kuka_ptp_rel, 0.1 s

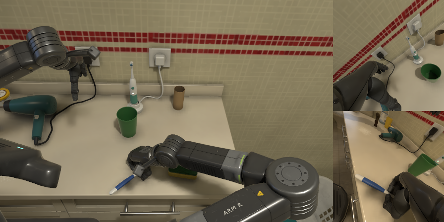R joints -40 113 36 133 89 -32 21, 377 -186 -5, -11 12 -99, 74 67 0, 0, tips 18 35 105, 19 55 107, 6 44 69, -10 40 61, -21 39 56. L joints 115 12 -72 82 -111 100 -115, 546 -6 239, 0 0 -100, -100 0 0, 96, tips 15 12 123, 21 -106 124, 4 -106 125, -13 -107 122, -28 -104 102. Torso joints 204. Camera -95 -243 759, 71 -4 -70, -2 -100 4

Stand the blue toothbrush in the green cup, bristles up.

R: GRIP(0.4)
R: SET_little({little_x -0.1, little_y 1.0, little_z -1.0})
